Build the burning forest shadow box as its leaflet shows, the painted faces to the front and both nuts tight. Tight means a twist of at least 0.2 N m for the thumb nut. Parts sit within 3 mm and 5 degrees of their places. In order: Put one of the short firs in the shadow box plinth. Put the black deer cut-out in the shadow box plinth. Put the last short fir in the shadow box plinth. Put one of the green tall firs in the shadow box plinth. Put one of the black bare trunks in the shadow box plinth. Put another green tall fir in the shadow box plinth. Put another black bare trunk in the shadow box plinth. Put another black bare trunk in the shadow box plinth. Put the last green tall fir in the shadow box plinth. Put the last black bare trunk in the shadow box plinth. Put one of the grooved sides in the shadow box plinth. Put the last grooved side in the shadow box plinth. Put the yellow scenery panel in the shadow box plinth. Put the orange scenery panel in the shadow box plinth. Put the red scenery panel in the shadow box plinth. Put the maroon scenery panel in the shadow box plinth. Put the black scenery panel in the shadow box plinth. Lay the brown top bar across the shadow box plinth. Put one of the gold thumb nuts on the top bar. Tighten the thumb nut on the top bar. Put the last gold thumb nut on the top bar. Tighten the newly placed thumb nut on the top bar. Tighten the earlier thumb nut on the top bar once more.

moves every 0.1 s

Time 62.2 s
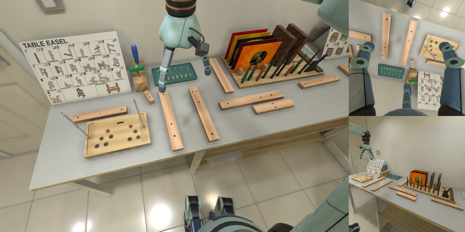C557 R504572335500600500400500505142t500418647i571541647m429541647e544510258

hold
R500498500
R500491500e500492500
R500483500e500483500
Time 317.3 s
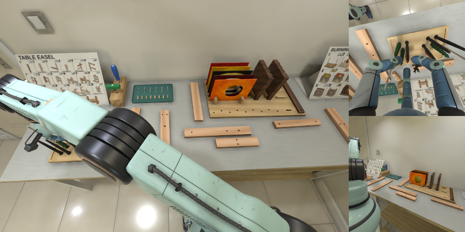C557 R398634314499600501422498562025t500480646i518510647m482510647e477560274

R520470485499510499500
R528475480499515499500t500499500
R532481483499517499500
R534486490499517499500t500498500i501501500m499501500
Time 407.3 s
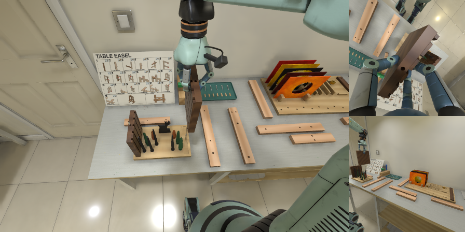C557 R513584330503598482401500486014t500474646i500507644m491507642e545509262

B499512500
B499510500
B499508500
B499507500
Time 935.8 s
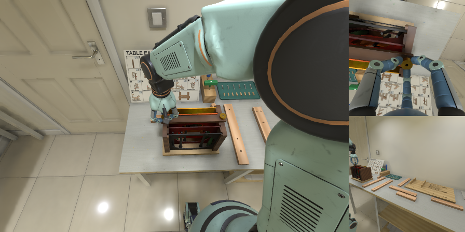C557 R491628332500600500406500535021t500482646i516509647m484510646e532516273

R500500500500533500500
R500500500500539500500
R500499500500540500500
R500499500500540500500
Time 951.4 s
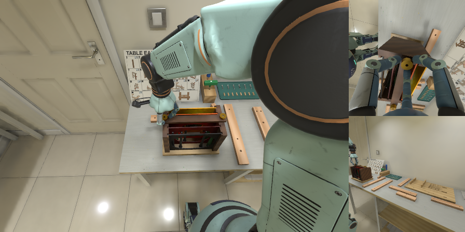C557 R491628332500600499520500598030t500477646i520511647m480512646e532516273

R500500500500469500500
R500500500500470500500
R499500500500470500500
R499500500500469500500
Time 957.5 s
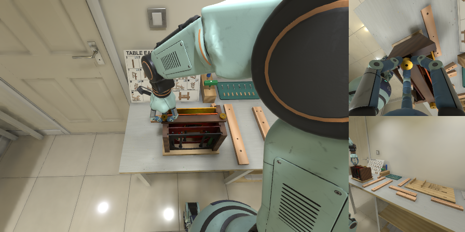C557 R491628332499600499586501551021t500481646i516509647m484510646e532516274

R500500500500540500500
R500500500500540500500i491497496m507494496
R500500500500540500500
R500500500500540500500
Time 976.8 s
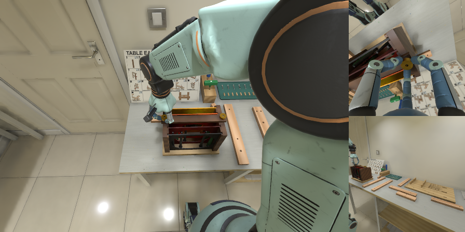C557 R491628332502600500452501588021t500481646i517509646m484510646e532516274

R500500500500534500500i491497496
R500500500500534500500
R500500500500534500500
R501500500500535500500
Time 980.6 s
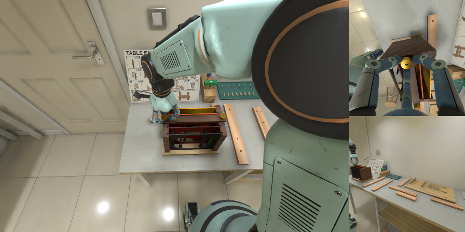C557 R491628332500600499564500577030t500477646i520512646m480512646e532516273

hold
Rt500504500m504498500
Rt500499500i496498500m504497500
Rt500501499i498499499m501499499
Rt500504498i494497497m505497497
Rt500508497i491495495m508495495
Rm508495496
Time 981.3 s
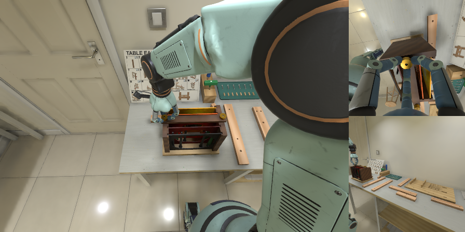C557 R491628332500600499564500577022t500480646i516509646m484509646e532516273

hold
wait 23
R500499500500504500500
R500499500500510500500
R500500500500514500500
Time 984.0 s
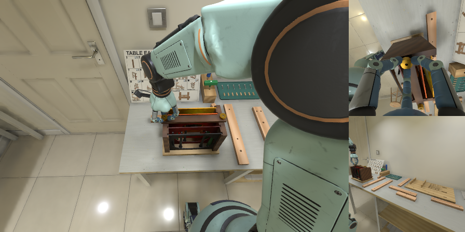C557 R491628332500600499571500571021t500481646i516509646m485509646e532516273

R500500500500515500500
R500499500500515500500
R500499500500515500500
R500500500500516500500
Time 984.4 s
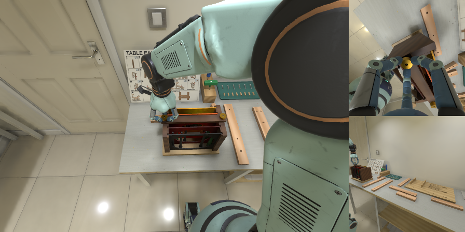C557 R491628332500600499583500555021t500481646i516509646m485509646e532516274

R500500500500516500500
R500499500500515500500
R500499500500515500500
R500500500500515499500
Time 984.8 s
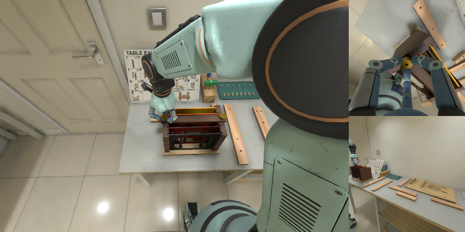C557 R491628331500600499595500532021t500481646i516509646m485509646e532516273

R500500500500515499500
R500499500500515500500
R500499500500515500500
R500500501500516500500
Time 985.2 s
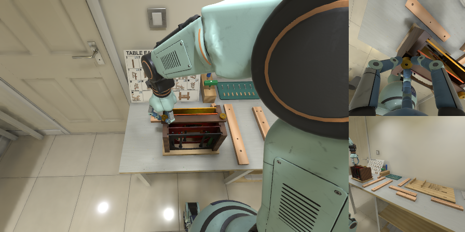C557 R491628331500600499600500509021t500481646i516509646m485509646e532516274

R500500501500516500500
R500499500500515500500
R500499500500515500500
R500500500500512499500
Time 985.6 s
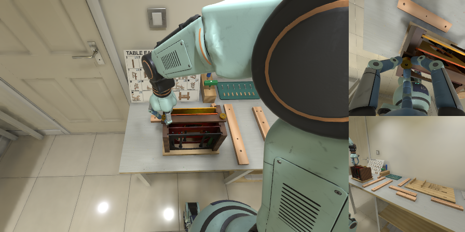C557 R491628331500600498599500486021t500481646i515509646m484509646e532516274

hold
R500499500500501500500
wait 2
R500500500t500503499i496498499m504497499
Rt500501500i499500500m501500500
Rt500498500i502501500m498501500
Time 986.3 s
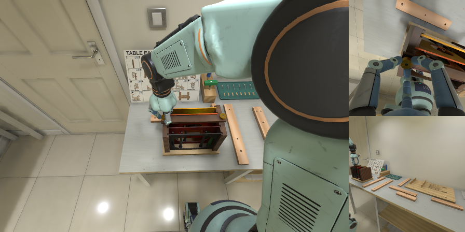C557 R491628331500600498599500484023t500480646i516510647m484510647e532516274

Rt500496500i504502500m496502500
hold
Rm497502500
Rt500499500i502501500m498501500
Rt500499500i502501500m498501500
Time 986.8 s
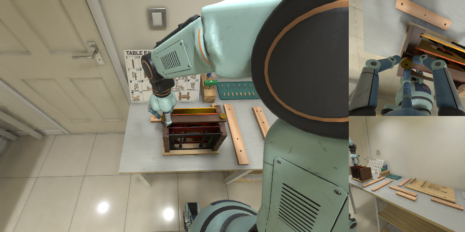C557 R491628331500600498599500484032t500476646i520512646m480512646e532516274

hold
Rt500499500
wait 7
R500500500500493500500
R500500500500481500500
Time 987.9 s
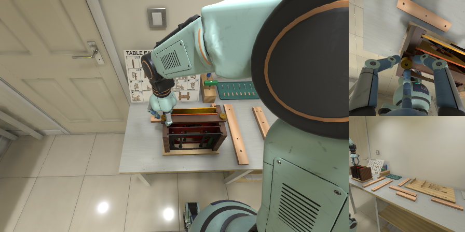C557 R491628331500600498599500488034t500475646i521513647m479513647e532516274

R500500500500472500500
R499500500500470500500
R499500500500469501500
R500500500500469501500
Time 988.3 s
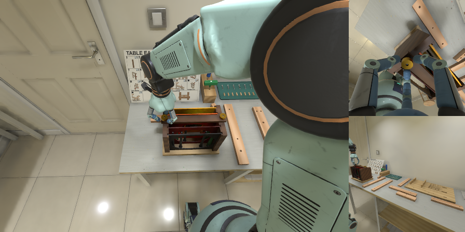C557 R491628331500600499593500537034t500475646i521513647m479513647e532516274

R500500501500469500500
R500500501500469500500
R500500500499469500500
R500500500499469500500
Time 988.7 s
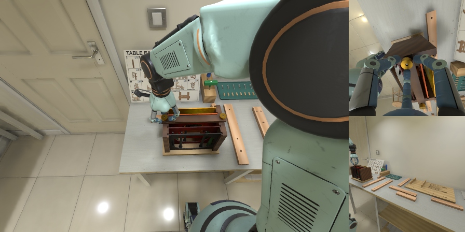C557 R491628332501600498571500571034t500475646i521513647m479513647e532516274

R500500500500470501500
R500500500500469501500
R500500500500470500500
R500500500500469500500
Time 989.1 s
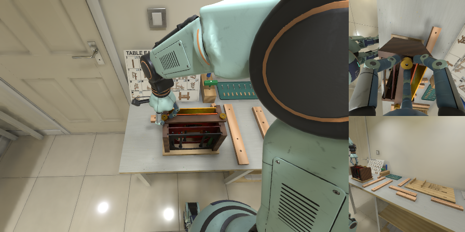C557 R491628332501600499526501596034t500475646i521513647m479513647e532516274

R500500500500469501500
R500500500500469501500
R500500500500470500500
R500500500500470500500
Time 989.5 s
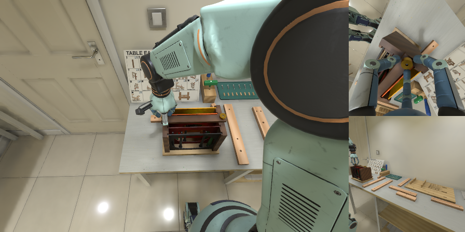C557 R491628332501600499480501598034t500475646i521513647m479513647e532516274

R500500500500469500500
R500500500500469500500
R500500500500469500500
R500500500500469500500
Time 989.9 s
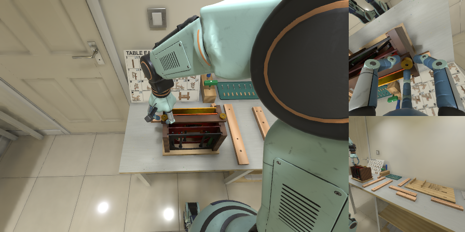C557 R491628332501600499443501582034t500475646i521513647m479513647e532516273

R500500500499469501500
R500500500499470501500
R500500501500470500500
R500500500500469500500
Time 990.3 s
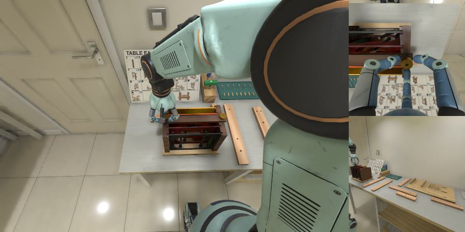C557 R491628332500600499410501543034t500475646i521513647m479513647e532516274

R500500500500469500500
R500500500500476500500
R500500500500488500500
hold
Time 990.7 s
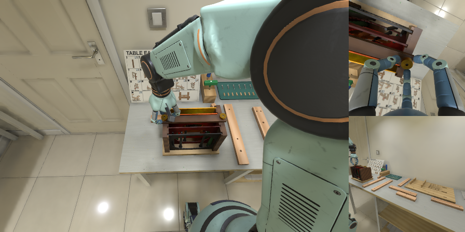C557 R491628332501600499401501516034t500475646i521513647m479513647e532516274

hold
hold
R500500499
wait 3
Rt500504500i496497500m504497500
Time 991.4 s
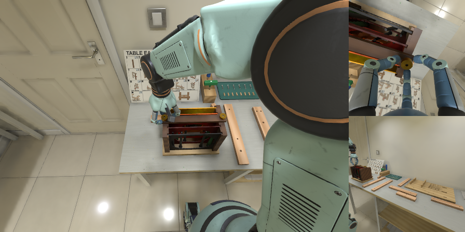C557 R491628331501600499401501516034t500475646i521513647m479513647e532516273

hold
Rt500504500m504497500
Rt500504500i496498500m504498500
Rt500504500i496498500m501500500
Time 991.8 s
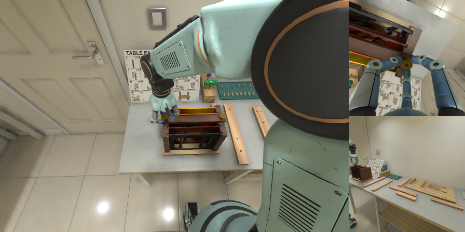C557 R491628331501600499401501516025t500480646i518510647m482510647e532516273

Rt500504500i498499500
Rt500502499i497498498m504498498
Rt500504497i493496496m509495496
Rt500503498i494496497m508495497
Rm507496497
hold
hold
Ri494497497
hold
Rt500504498m507496497
hold
Ri493496497
hold
Rt500505499m508495497
hold
Rt500505498
Rm508495496
hold
hold
Ri492496496
Rt500505498
Rm509495496
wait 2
R500500500500509500500
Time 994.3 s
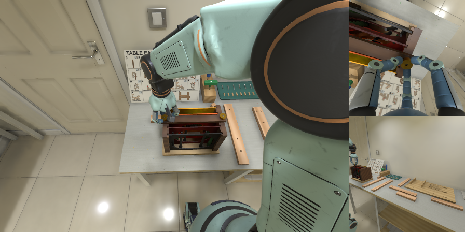C557 R491628331501600499401501516021t500481646i516509646m484510647e532516273

R500500500500523500500
R500499500500533500500
R500499500500536500500
R500500500500537499500
